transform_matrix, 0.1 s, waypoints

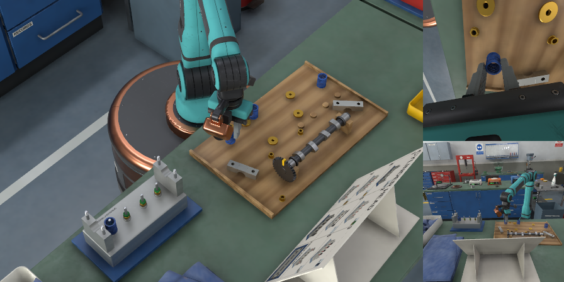R 362 -398 66, 0 0 -100, 100 0 0, 27. Camera 888 -1549 1533, -29 57 -77, 90 43 -2
matrix: 0.001 1.000 0.000 0.362 1.000 -0.001 -0.001 -0.398 -0.001 0.000 -1.000 0.066; gripper: 0.027

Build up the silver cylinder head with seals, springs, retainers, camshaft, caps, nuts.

matrix: 0.004 1.000 -0.002 0.363 1.000 -0.004 0.002 -0.398 0.002 -0.002 -1.000 0.083; gripper: 0.000
